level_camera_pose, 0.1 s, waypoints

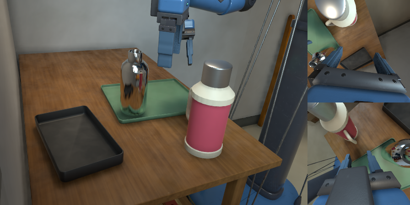R 100 266 801, 11 85 -51, -99 12 0, 50. L 48 177 580, 0 100 1, -24 1 -97, 94. Base. Camera 461, 3 46 89, 100 -7 0
R525566450511585449401512500050 L512544395500600501476501403094 B500500500

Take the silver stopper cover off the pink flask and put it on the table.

R526568447516581444401510486050
